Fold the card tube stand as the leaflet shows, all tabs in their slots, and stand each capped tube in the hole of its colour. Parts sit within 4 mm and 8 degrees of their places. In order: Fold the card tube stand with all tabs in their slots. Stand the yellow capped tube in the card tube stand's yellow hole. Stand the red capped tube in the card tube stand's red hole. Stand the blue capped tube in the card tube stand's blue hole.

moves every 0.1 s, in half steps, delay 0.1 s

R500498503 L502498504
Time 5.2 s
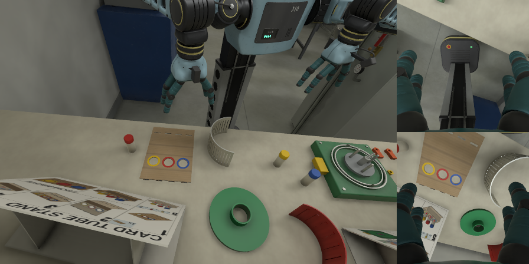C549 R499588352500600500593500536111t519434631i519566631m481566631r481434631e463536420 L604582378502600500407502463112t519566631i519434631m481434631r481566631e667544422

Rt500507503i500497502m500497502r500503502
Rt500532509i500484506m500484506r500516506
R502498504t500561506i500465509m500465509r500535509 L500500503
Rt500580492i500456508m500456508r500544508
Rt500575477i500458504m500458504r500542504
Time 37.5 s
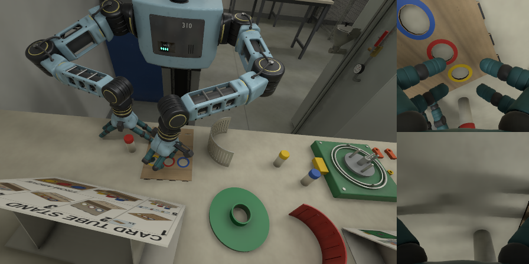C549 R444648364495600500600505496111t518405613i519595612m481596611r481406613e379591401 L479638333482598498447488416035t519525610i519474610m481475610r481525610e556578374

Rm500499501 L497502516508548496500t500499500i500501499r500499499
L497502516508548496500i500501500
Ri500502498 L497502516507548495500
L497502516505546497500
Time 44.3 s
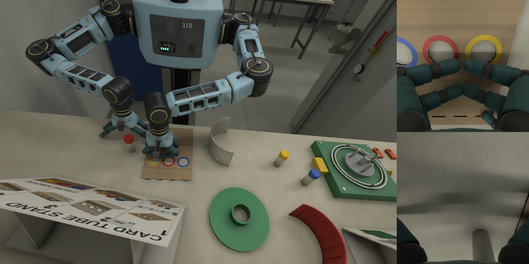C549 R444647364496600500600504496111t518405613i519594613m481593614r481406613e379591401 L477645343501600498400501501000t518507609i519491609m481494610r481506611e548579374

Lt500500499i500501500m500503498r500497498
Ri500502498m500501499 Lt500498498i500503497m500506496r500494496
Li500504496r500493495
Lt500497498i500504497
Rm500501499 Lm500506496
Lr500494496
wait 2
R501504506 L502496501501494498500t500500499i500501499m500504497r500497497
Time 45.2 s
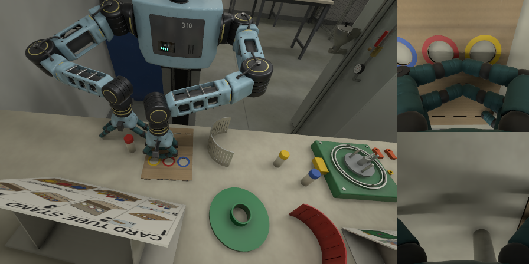C549 R444648364495600500600505496111t518405613i519595612m481595612r481406613e379591401 L477645343501600498400501501000t518505608i519493608m481494610r481506610e548579374

R501504508 L500492503503488497500t500509502i500493502m500493500r500507500
R501504514 L500490503503482497500t500515504i500483504m500482502r500518502
R502504517m500499501 L500488503504478495500t500518504i500480504m500480502r500520502
R502504520 L502488501504474495500t500516502m500483502r500517502
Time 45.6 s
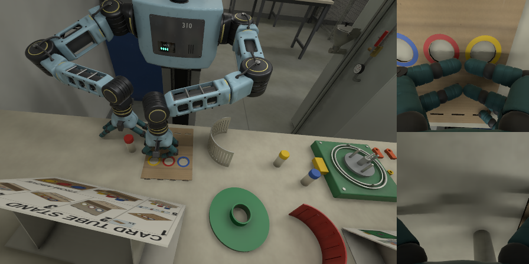C549 R444648365495600500600505496111t518405613i519595612m481595612r481406613e379591401 L477644343502600499400502496008t518512610i519488610m481489610r481511610e547578373

R502504520 L502488501504472495500
R502504523 L502490501504470495500t500505500m500495500r500505500
R502504523 L504492501507468495500i500498500
R502504525501500506500i500499500m500498502 L504492501508464494500
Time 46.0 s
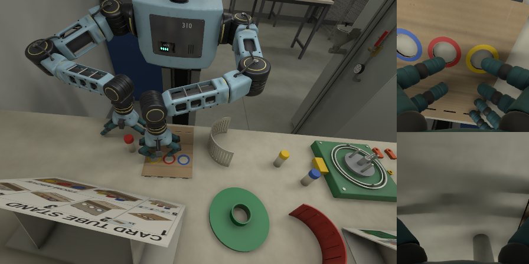C549 R444648367495600500600505495111t518405613i519595612m481595612r481406613e378591402 L477642343505600502402505482039t518528612i519473613m481473612r481527612e546578373

R500504528 L503492500508462494500
R500504531 L503490500506462492500
R500504531502500504500 L502490501506462492500
R500506531i500501499m500498502 L503490503506460492500
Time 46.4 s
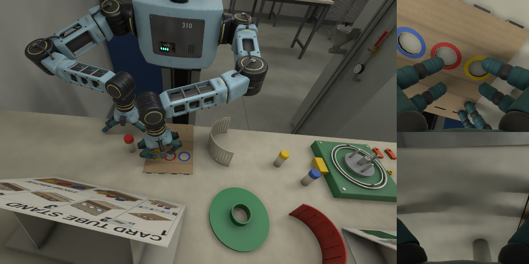C549 R444647371495600500600505495111t518405613i519593613m481595612r481406613e377592403 L477641343507599507408510462040t518528612i519472613m481472612r481528612e543577373

R501506530501500506500i500502498m500498502 L502492501508458494500
R503506531 L503490503508456494500
R504504529 L503490503506456492500
R503504531i500501499m500497502 L506490502506456492500
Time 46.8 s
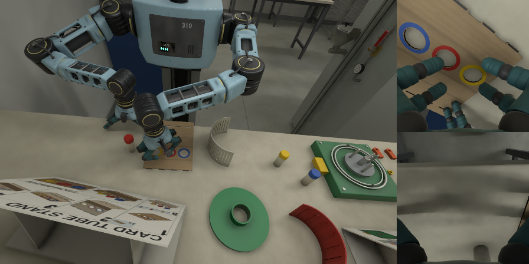C549 R444648375495600500600505494111t518405613i519594613m481595612r481406613e376592404 L478640343509599513419515443040t518528612i519472613m481472612r481528612e541577373

R501506530502500504500e500498500 L506492502506458492500
R503506531 L504494501508458494500
R501506530 L504494501508458494500
R501504530501500506500 L504494501509458492500
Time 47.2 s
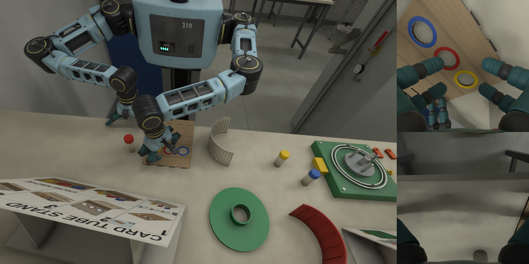C549 R445648379496600500600504493111t518405613i519595612m481594613r481406613e375591406 L479639343509598519436521426040t518528612i519472613m481472612r481528612e540577374

R501504527 L504496501508458494500
R499504526 L502496501508460494500
R499504523e504514501 L503496500506462492500
R500504521m500500499 L503498500506464492500
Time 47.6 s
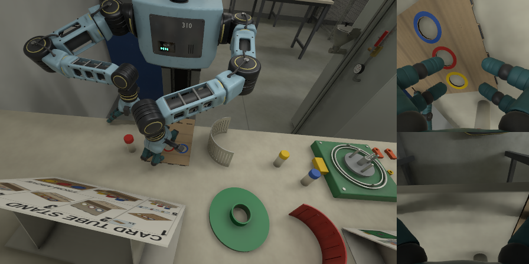C549 R445648383496600499600504492111t518405613i519595612m481593614r481406613e374591407 L479638343507596526456527414040t518528612i519472613m481472612r481528612e538578374

R502506520m500501499e506526505 L502498501505464494500
R502506517e509530505 L502500501505466494500
R502504517503500505500i500499500 L503500503505468494500
R503504513m500501499e512524502 L504502501505472497500
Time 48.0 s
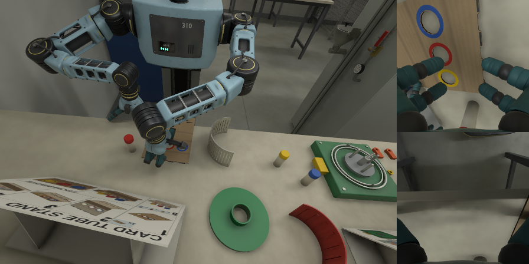C549 R445648385496600499600504492111t518405613i519595612m481593614r481406613e374594408 L479638342505595531475531408040t518528612i519472613m481472612r481528612e537578374

L504502501505474497500
Ri500501499m500501499 L506504499504476495500
Ri500502498 L503506503504480495500
Ri500503497 L502512507503486497500
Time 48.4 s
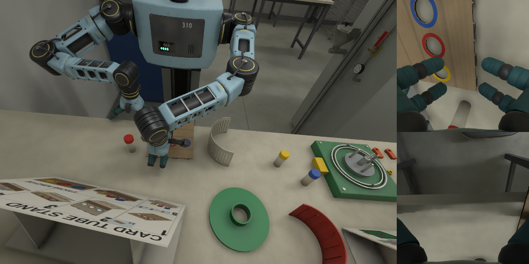C549 R445647386496600500600504492111t518405613i519592614m481594613r481406613e374596409 L480638342503594534489534407040t518528612i519472613m481472612r481528612e537579374

Rm500501499 L501518511
L504522514
Ri500502498 L504522514
Ri500503498 L504516511
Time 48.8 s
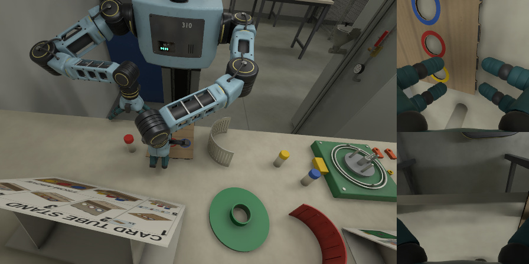C549 R445648386496600500600504492111t518405613i519594613m481595612r481406613e375596409 L480641343502593535496536407040t518528612i519472613m481472612r481528612e538580374

hold
hold
hold
Rm500499501
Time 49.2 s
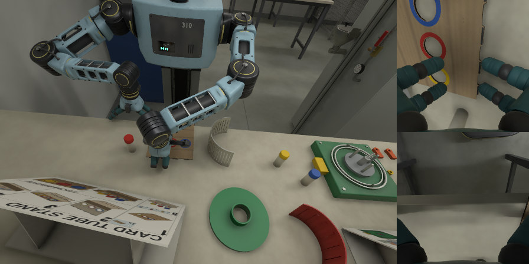C549 R445648387495600500600505492111t518405613i519597611m481595612r481406613e375597409 L480643345502593535496536407040t518528612i519472613m481472612r481528612e539581374

Ri500499501
R502502504499498504500i500498501
R502502504496498505500i500498502e504512501
R500502503492498504500i500497502m500498502
R500504503489500504500e504524511
R500504503486500504500e506530515
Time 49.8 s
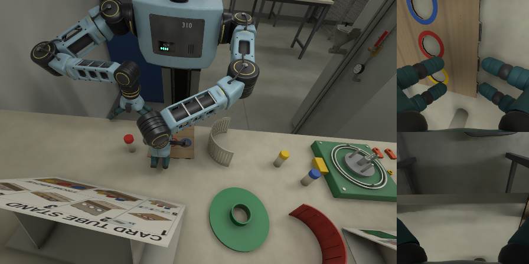C549 R445648387495600498600505492111t518405613i519596612m481596612r481406613e375597410 L480643345502593535496536407040t518528612i519472613m481472612r481528612e539581374

R500504503485500506500m500497502e506534518
R499504502483500504500e506532518
R497504503482500506500
R497506503485500506500e506524515
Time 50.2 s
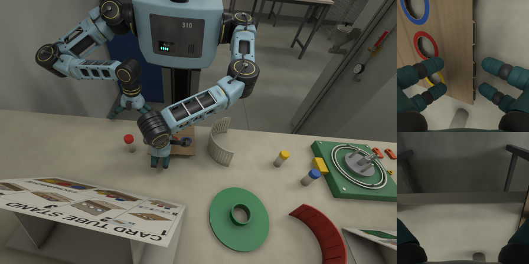C549 R445647387495599490600504492111t518405613i519593614m481593614r481406613e375601413 L480643345502593535496535407040t518528612i519472613m481472612r481528612e539581374

R497506500486500507500
R498508499i500502498m500501499 L500500503
hold
Rm500502498
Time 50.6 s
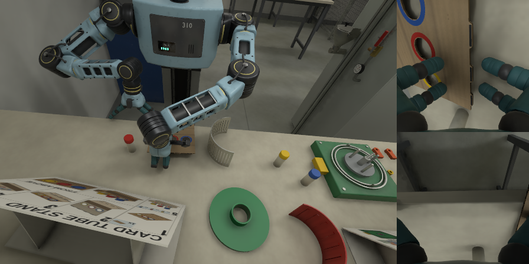C549 R445647387495598483600503492111t518405613i519593614m481592615r481406613e375604416 L480643345502593535496535407040t518528612i519472613m481472612r481528612e539581374

Ri500502498
hold
Rm500502498
hold
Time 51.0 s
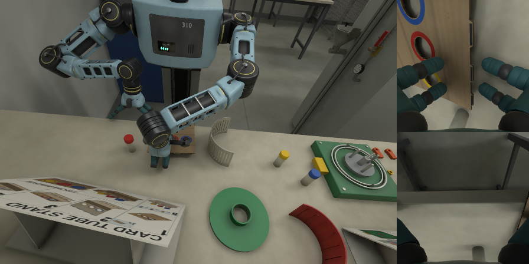C549 R445648386495598482600503492111t518405613i519595612m481593614r481406613e374604416 L480643345502593535496535407040t518528612i519472613m481472612r481528612e539581374

L503500505504496501500
L504502508507492501500
L505506509510488501500
L504506511510488501500
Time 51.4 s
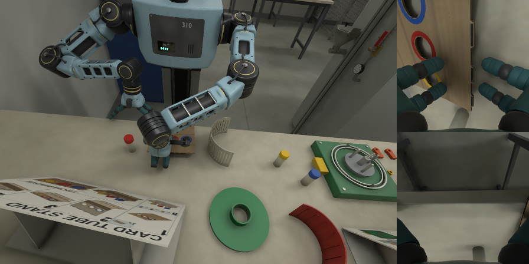C549 R445648386495598482600504492111t518405613i519595612m481594613r481406613e374604416 L480643345501593537498537407040t518528612i519472613m481472612r481528612e539582374

Ri500499500 L505506512508492499500
L504504514
L504502517503498500500
Ri500501499 L503500521
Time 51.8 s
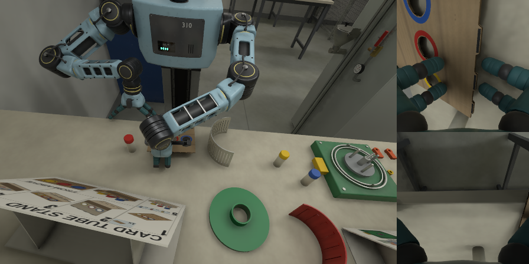C549 R445648386495598482600504492111t518405613i519594613m481594613r481406613e374604416 L481644347500591541502541409040t518528612i519472613m481472612r481528612e539583374

L503500521
Ri500502498 L503500518
L503500513
hold
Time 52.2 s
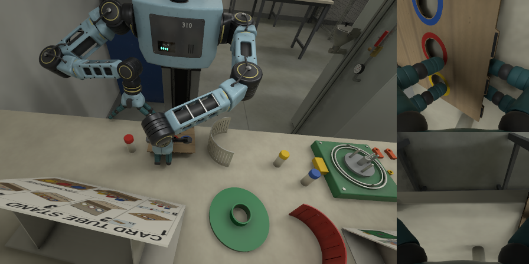C549 R445648386495598482600504492111t518405613i519595612m481594613r481406613e374604416 L481645350499591542503542409040t518528612i519472613m481472612r481528612e542583374

hold
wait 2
R502504501 L504500501
R502502504505502504500
R502502504509502505500 L503498503
